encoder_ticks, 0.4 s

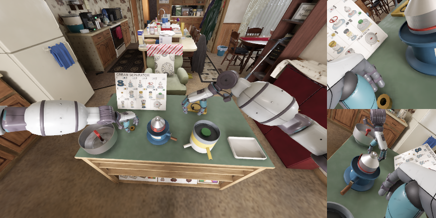R joints 70 52 -47 108 88 -72 -31, 649 -176 980, 0 0 -100, 26 97 0, 56, tips 21 20 153, 30 96 155, 6 96 154. L joints 106 59 -116 111 43 -32 49, 658 225 815, 0 0 -100, -87 49 0, 53, tips 21 -21 153, 30 -94 155, 6 -95 155. Torso joints 489. Base. Head 0 45. Camera 191 0 1457, 71 0 -71, 0 -100 0
2847,2639,1509,3282,3046,1227,1692,56,21,20,153,30,96,155,6,96,154,3251,2720,725,3313,2542,1683,2608,53,21,-21,153,30,-94,155,6,-95,155,489,0,0,2048,2049,2559

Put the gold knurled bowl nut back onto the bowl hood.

2847,2639,1509,3282,3046,1227,1692,56,21,20,153,30,96,155,6,96,154,3232,2718,731,3305,2523,1688,2617,53,22,-21,154,30,-94,154,6,-94,155,489,0,0,2048,2049,2559
